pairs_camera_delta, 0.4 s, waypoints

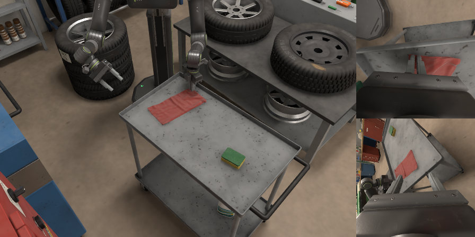R -317 -177 1559, 73 65 23, -68 62 39, 70. L 78 -172 1738, -2 68 73, 56 61 -56, 6. Camera 2001, -3 -66 -76

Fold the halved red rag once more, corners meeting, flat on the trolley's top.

R: position x=+0 y=+0 z=+0 | L: position x=-3 y=-14 z=-22 rotation rx=-0.8 ry=+1.4 rz=+1.8 grip=+6
